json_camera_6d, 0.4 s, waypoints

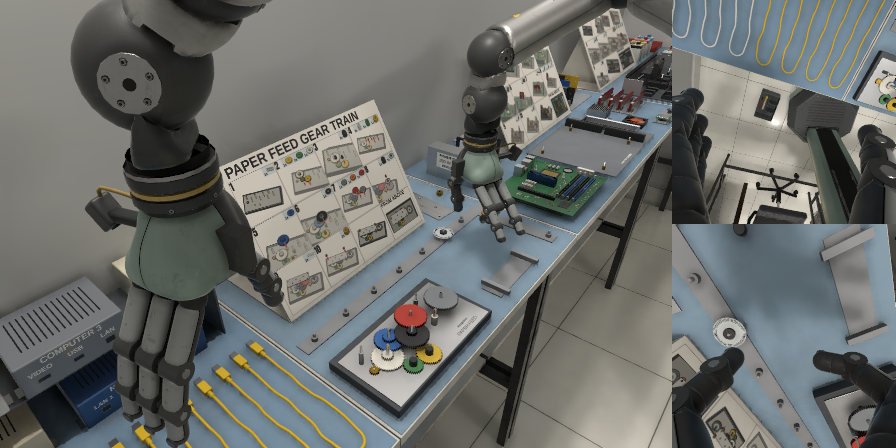R 273 -18 972, 6 85 52, 45 45 -77, 57, tips 0 -44 142, 23 102 129, 0 30 131, -23 102 129. L -98 103 410, 5 83 55, 49 -50 71, 126, tips 0 76 145, 23 -74 147, 0 -74 147, -23 -74 147. Base. Camera 1426, -5 -83 -55
{"right": {"position": [0.273, -0.018, 0.972], "rotation": [0.891, -0.281, 0.357, 0.451, 0.445, -0.774], "gripper": 0.057, "thumb": [0.000, -0.044, 0.142], "index": [0.023, 0.102, 0.129], "middle": [0.000, 0.030, 0.131], "ring": [-0.023, 0.102, 0.129]}, "left": {"position": [-0.098, 0.103, 0.410], "rotation": [-0.868, -0.233, 0.439, 0.494, -0.500, 0.711], "gripper": 0.126, "thumb": [0.000, 0.076, 0.145], "index": [0.023, -0.074, 0.147], "middle": [0.000, -0.074, 0.147], "ring": [-0.023, -0.074, 0.147]}, "base": [0.000, 0.000, 0.000]}

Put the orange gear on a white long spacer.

{"right": {"position": [0.313, -0.055, 1.035], "rotation": [0.950, -0.207, 0.233, 0.307, 0.487, -0.818], "gripper": 0.041, "thumb": [0.000, -0.031, 0.133], "index": [0.023, 0.103, 0.130], "middle": [0.000, 0.027, 0.130], "ring": [-0.023, 0.103, 0.129]}, "left": {"position": [-0.098, 0.103, 0.410], "rotation": [-0.868, -0.233, 0.439, 0.494, -0.499, 0.712], "gripper": 0.126, "thumb": [0.000, 0.076, 0.145], "index": [0.023, -0.074, 0.147], "middle": [0.000, -0.074, 0.147], "ring": [-0.023, -0.074, 0.147]}, "base": [0.000, 0.000, 0.000]}
